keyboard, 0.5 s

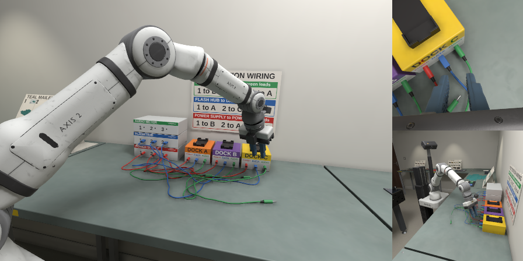R 247 230 733, 30 89 33, 74 0 -68, 24. Base. Camera 324, 1 20 98, 100 -4 0

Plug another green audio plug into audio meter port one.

> a51 f12 s21 e30
